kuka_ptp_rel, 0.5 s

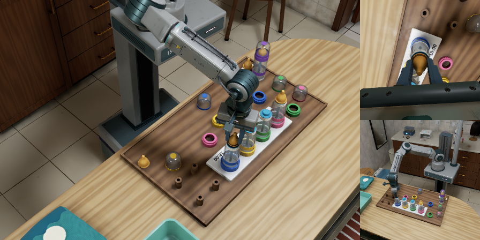R joints -126 -65 -116 81 -60 71 76, 627 -198 163, 0 0 -100, -86 -51 0, 28. Torso joints 585. Base. Camera 1181 -906 1260, -49 43 -76, 65 76 1

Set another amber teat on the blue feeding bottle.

PTP_REL {A1 -0.08, A2 -0.36, A3 -0.31, A4 0.16, A5 -0.32, A6 -0.47, A7 0.18}
GRIP(42.1)
